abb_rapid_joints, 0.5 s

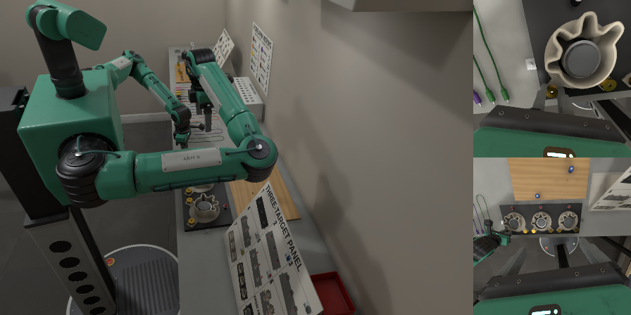R joints 90 12 -67 111 -81 111 -79, 424 31 367, 0 0 -100, 0 -100 0, 110. L joints 70 69 -105 126 63 -68 36, 395 323 20, 1 0 -100, -45 -89 0, 22. Torso joints 687. Base. Camera 215 -825 900, 29 73 -62, 94 -34 3
T_ROB_R: MoveAbsJ [90.2,11.6,-67.5,111.2,-81.3,110.9,-78.8], vmax, fine, tool0;
T_ROB_R: g_MoveTo 110.0;
T_ROB_L: MoveAbsJ [70.3,69.3,-104.6,126.3,62.8,-68.1,36.2], vmax, fine, tool0;
T_ROB_L: g_MoveTo 22.1;
Set_torso [687.5];
Set_base [0.0,0.0,0.0];

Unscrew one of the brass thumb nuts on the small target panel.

T_ROB_R: MoveAbsJ [90.4,11.7,-67.4,111.2,-81.2,111.0,-78.7], vmax, fine, tool0;
T_ROB_L: MoveAbsJ [67.6,69.9,-101.1,126.8,62.8,-69.8,98.2], vmax, fine, tool0;
T_ROB_L: g_MoveTo 0.1;
Set_torso [686.5];
Set_base [-0.1,0.0,0.0];
